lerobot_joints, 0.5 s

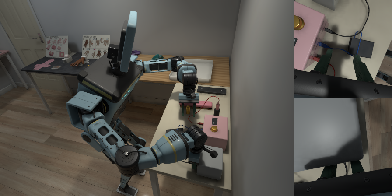R joints 110 34 -82 80 -98 91 -135, 596 -214 840, 0 1 -100, 0 -100 -1, 28. L joints 119 26 -80 97 93 -79 -8, 524 24 953, 6 -34 -94, -98 -18 0, 50. Torso joints 367. Base. Camera 643 -763 1649, -35 74 -58, 93 35 -11
{"right_j1.pos": 109.5, "right_j2.pos": 34.1, "right_j3.pos": -81.7, "right_j4.pos": 80.1, "right_j5.pos": -98.3, "right_j6.pos": 90.6, "right_j7.pos": -134.9, "right_grip.pos": 25, "left_j1.pos": 119.2, "left_j2.pos": 25.9, "left_j3.pos": -80.3, "left_j4.pos": 97.0, "left_j5.pos": 93.3, "left_j6.pos": -79.5, "left_j7.pos": -8.4, "left_grip.pos": 46, "t1.pos": 366.7, "forward.pos": 0.0, "left.pos": 0.0, "turn_left.pos": 0.0}

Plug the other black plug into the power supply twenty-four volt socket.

{"right_j1.pos": 110.1, "right_j2.pos": 34.2, "right_j3.pos": -81.5, "right_j4.pos": 80.3, "right_j5.pos": -97.9, "right_j6.pos": 91.3, "right_j7.pos": -134.7, "right_grip.pos": 29, "left_j1.pos": 119.3, "left_j2.pos": 26.8, "left_j3.pos": -80.2, "left_j4.pos": 98.3, "left_j5.pos": 93.2, "left_j6.pos": -79.6, "left_j7.pos": -6.9, "left_grip.pos": 48, "t1.pos": 366.7, "forward.pos": 0.0, "left.pos": 0.0, "turn_left.pos": 0.0}
